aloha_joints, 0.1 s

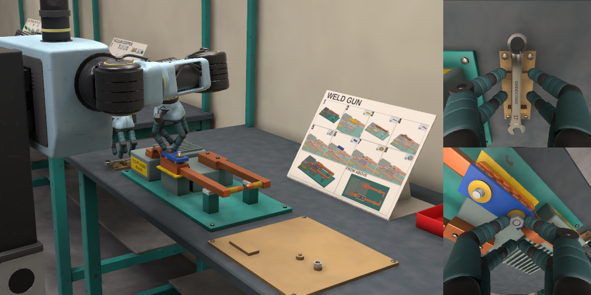R joints 91 -8 -98 73 -94 75 136, 450 145 129, 14 10 -99, -58 82 0, 16, tips 19 -16 131, 19 16 131, -19 8 128, -19 -8 128. L joints 98 72 -123 93 -89 65 103, 449 427 40, 0 0 -100, 11 99 0, 27, tips 19 22 131, 19 -22 131, -19 -22 131, -19 22 131. Torso joints 764. Base. Camera -527 -1288 611, 61 75 -27, 78 -63 1
[1.714, 1.264, -2.141, 1.621, -1.546, 1.136, 1.799, 0.24, 0.019, 0.022, 0.131, 0.019, -0.022, 0.131, -0.019, -0.022, 0.131, -0.019, 0.022, 0.131, 1.580, -0.136, -1.717, 1.269, -1.642, 1.311, 2.382, 0.15, 0.019, -0.016, 0.131, 0.019, 0.016, 0.131, -0.019, 0.008, 0.128, -0.019, -0.008, 0.128, 0.764, 0.000, 0.000, 0.000]

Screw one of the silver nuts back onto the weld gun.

[1.714, 1.264, -2.141, 1.621, -1.546, 1.136, 1.798, 0.25, 0.019, 0.022, 0.131, 0.019, -0.022, 0.131, -0.019, -0.022, 0.131, -0.019, 0.022, 0.132, 1.545, -0.109, -1.678, 1.258, -1.578, 1.284, 1.654, 0.19, 0.019, -0.018, 0.131, 0.019, 0.019, 0.131, -0.019, 0.011, 0.128, -0.019, -0.011, 0.128, 0.764, 0.000, 0.000, 0.000]
